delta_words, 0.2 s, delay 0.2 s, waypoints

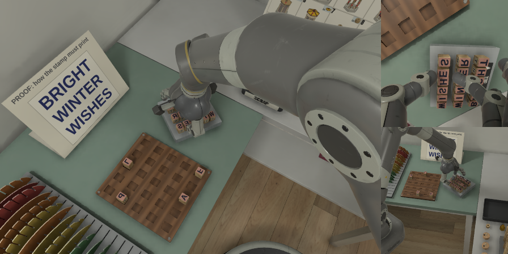R 21 686 411, -5 99 11, -43 -12 89, 25, tips 0 -24 175, 30 96 175, 0 24 178, -30 95 176. Camera 749, 4 87 49, 100 -5 0

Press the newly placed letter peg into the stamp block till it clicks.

R left 1 up 7 away 2 tipnear 3 tipright 1 open 2t500498500i500516492m500501500r500517491
